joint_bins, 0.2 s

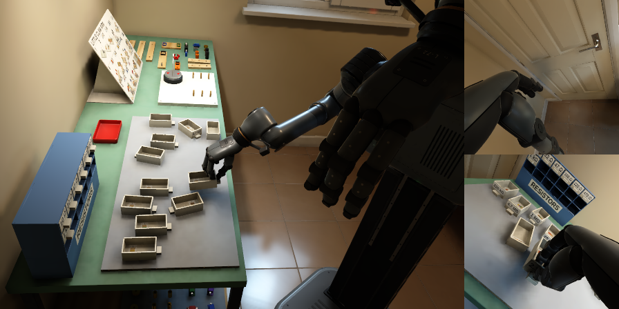R joints -44 30 7 135 5 -55 40, 345 -439 76, 9 -5 -100, 88 -46 10, 0, tips 17 39 123, 24 54 124, 6 53 123, -13 40 66. L joints 106 52 -58 91 80 -98 61, 603 60 581, 0 0 -100, -100 0 0, 96, tips 17 13 122, 29 -106 123, 6 -107 125, -18 -107 121. Torso joints 701. Camera 923 182 812, -57 -55 -61, -75 65 11

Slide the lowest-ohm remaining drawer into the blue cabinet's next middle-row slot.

151 134 126 127 128 107 134 0 130 135 123 128 124 125 128 124 125 128 128 127 128 127 128 127 128 128 128 255 128 128 128 128 128 128 128 128 128 128 128 128 128
